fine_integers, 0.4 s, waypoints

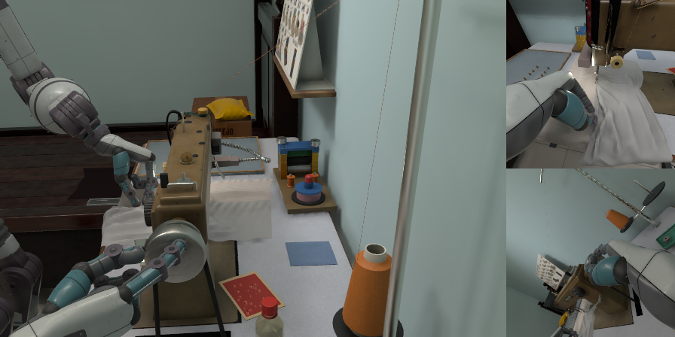R 549 -461 184, -1 100 6, 100 1 -1, 0, tips 44 96 117, 35 143 147, 7 50 81. L 451 8 18, 18 -47 -87, -87 -49 9, 0, tips 23 -46 153, 25 -67 154, 9 -54 91. Base. Camera 750 -984 547, -3 91 -41, 100 2 -2
54863,-46096,18426,-11574,-11662,-12229,0,4395,9551,11685,3480,14344,14658,710,5015,8064,45101,789,1849,23958,-13579,5638,0,2295,-4568,15319,2485,-6718,15377,866,-5407,9099,0,0,0

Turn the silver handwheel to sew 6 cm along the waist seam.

54529,-44806,18464,-11120,-12128,-11659,53,4387,9548,11679,3781,12197,15459,710,5017,8056,44971,960,1454,24026,-13598,5543,0,2137,-4580,15292,2406,-6996,15460,868,-5408,9112,-20,-1,-8
